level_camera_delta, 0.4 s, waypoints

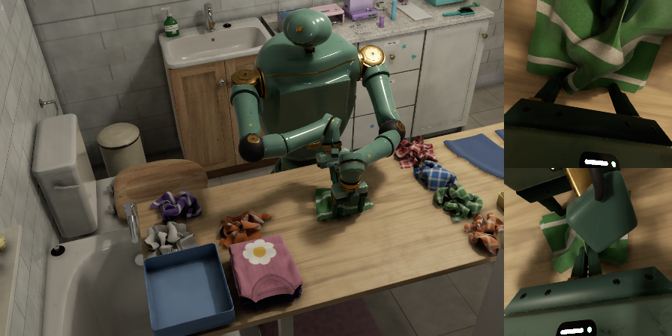R 214 1191 1399, 10 90 -42, -97 0 -24, 4. L 238 1228 1300, -1 100 3, 97 0 26, 83. Base. Camera 1243, -4 62 79, 100 7 0

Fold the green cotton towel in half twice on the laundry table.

R500500500500500500501 L500501500500500500494 B500500500
